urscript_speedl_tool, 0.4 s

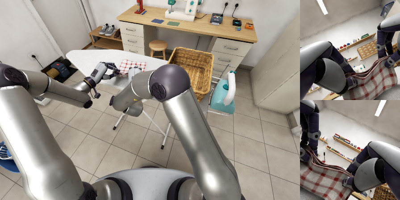R -86 468 552, 0 53 85, 5 -85 53, 2, tips 17 40 138, 23 58 139, 5 58 139, -12 52 133. L -192 466 567, 58 52 63, -25 85 -47, 0, tips 17 -39 137, 23 -56 138, 6 -56 139, -12 -53 134. Camera 1436, 0 79 61, 100 0 0

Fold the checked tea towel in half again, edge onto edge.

speedl(in_tool([0.006, -0.108, -0.014, -0.10, 0.01, -0.02]), a=5) # right
rq_move(255) # right
set_thumb([0.000, 0.000, 0.000]) # right
set_index([0.000, 0.000, 0.000]) # right
set_middle([0.000, 0.000, 0.000]) # right
set_ring([0.000, 0.000, 0.000]) # right
speedl(in_tool([0.026, 0.108, -0.004, 0.11, -0.01, 0.00]), a=5) # left
rq_move(255) # left
set_thumb([0.000, 0.000, 0.000]) # left
set_index([0.000, 0.000, 0.000]) # left
set_middle([0.000, 0.000, 0.000]) # left
set_ring([0.000, 0.000, 0.000]) # left
